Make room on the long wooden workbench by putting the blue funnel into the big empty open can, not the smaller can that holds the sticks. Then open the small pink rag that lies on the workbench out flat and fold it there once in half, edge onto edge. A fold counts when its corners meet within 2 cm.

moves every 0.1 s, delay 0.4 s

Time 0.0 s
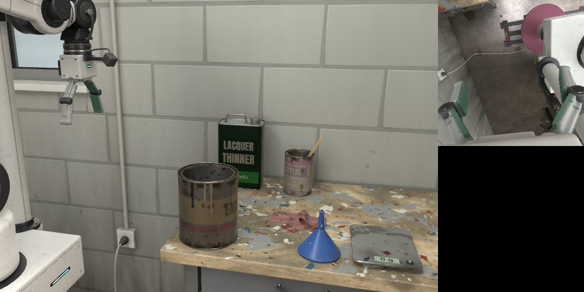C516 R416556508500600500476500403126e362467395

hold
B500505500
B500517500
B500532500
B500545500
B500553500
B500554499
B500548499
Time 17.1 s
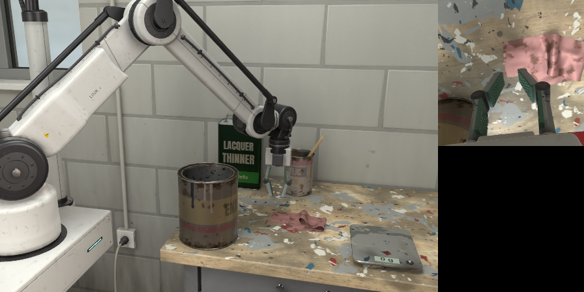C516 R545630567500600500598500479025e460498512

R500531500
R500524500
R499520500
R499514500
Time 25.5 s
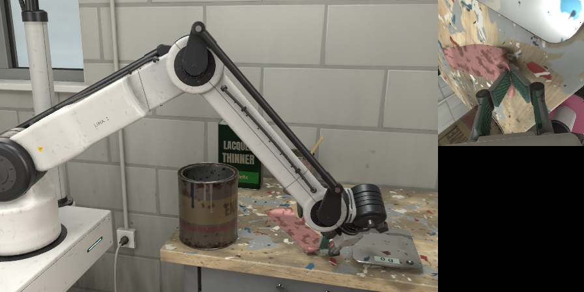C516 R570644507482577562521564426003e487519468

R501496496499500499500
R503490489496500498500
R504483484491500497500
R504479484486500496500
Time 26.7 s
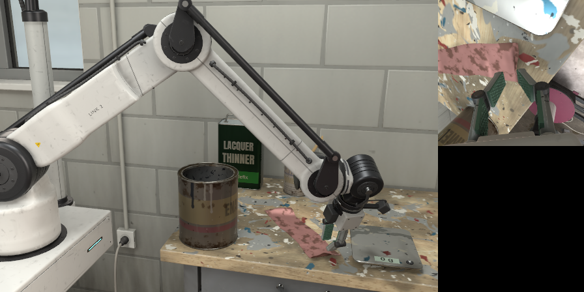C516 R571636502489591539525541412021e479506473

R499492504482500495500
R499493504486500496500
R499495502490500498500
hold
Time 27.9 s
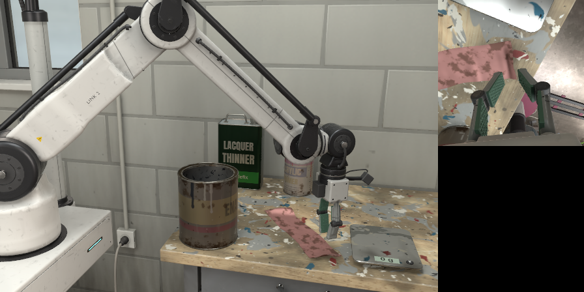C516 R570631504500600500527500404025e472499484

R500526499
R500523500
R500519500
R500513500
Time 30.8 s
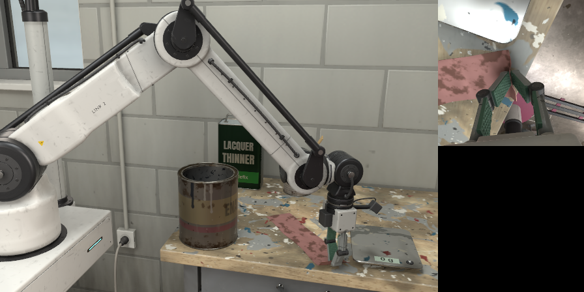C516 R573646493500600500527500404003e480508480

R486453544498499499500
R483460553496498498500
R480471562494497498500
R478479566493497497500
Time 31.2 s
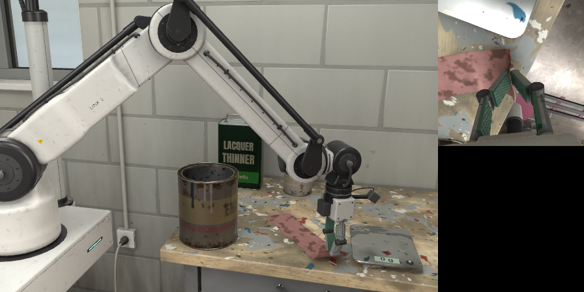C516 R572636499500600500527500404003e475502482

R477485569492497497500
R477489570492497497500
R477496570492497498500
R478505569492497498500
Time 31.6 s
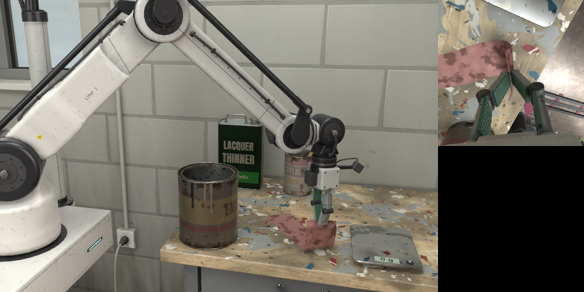C516 R566625517502600494529494404002e466495490

R479519566493497498500
R481531562493497498500
R483541555494497498500
R485546549495498498500
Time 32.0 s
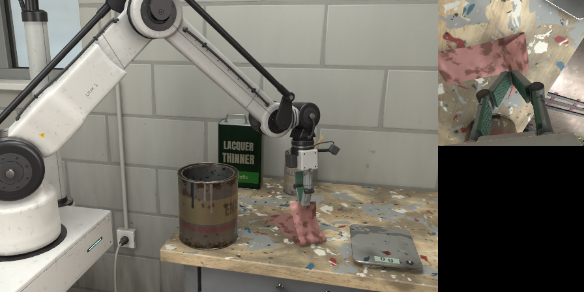C516 R558623539505599485532484406002e462495502

R487542541496498499500
R489535534497499499500
R491525528
R492518523
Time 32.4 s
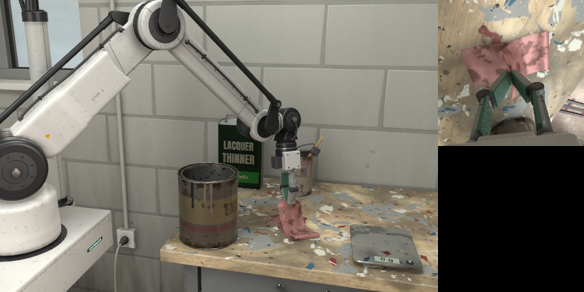C516 R552634557508597478534477409002e463504515

R495510516
R497505508
hold
hold
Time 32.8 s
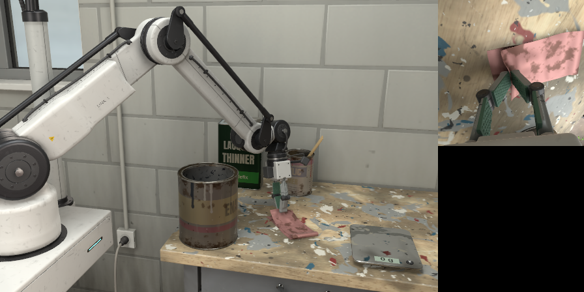C516 R549644567510597476535474410002e464511523

hold
R500500500500500500514
hold
hold
hold
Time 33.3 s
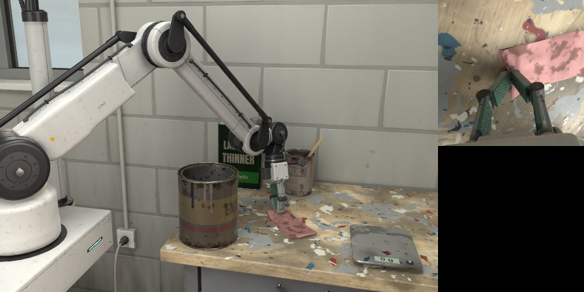C516 R548645569509597476535474410002e464512524

R500498501500500500512
R499488503
R499476504501500500530
R499464502504500502500
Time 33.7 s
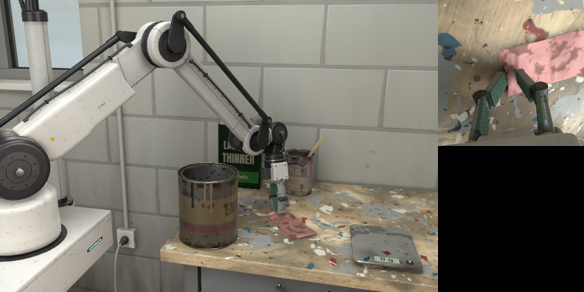C516 R548645569509597476535474410017e464512524

R500458498507500503540
R502456494510500504530
R503456491512500504539
R504456489513500505500
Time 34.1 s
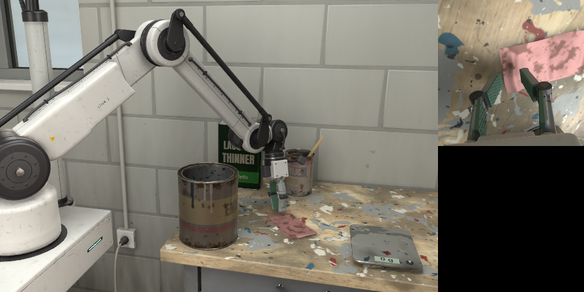C516 R548641570509597476535475410041e462509523

R504459489513500505521
R503465490511500504500
R502474493509500503500
R502484496
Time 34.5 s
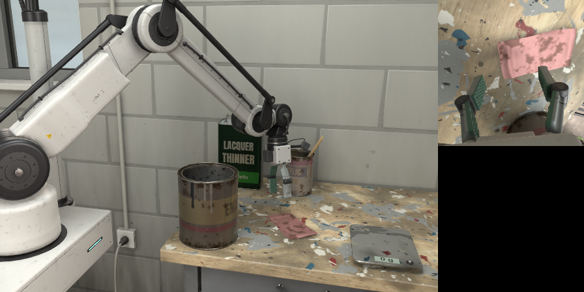C516 R548627569505599487535486408096e459499515

hold
hold
R500499500
hold
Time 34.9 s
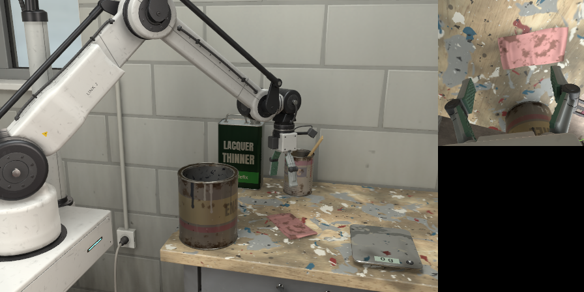C516 R549616566500600498536498407110e457493509

hold
hold
hold
hold
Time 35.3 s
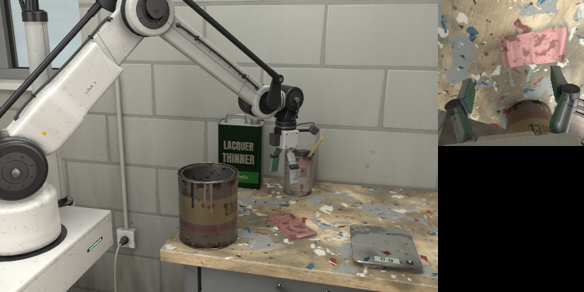C516 R549615565500600500536500407110e456493508

hold
hold
hold
hold
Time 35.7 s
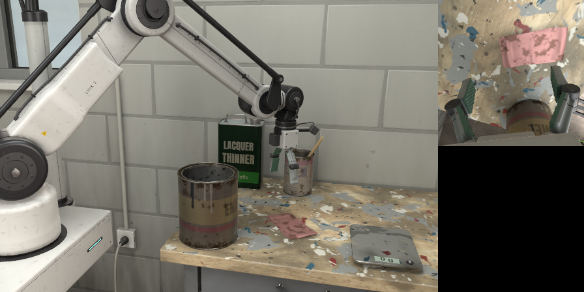C516 R549615565500600500536500407110e456493508

hold
hold
hold
hold
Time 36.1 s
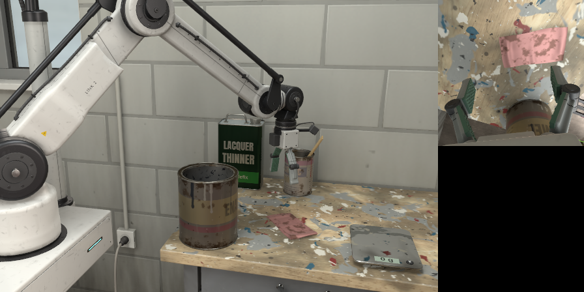C516 R549615565500600500536500407110e456493508

done
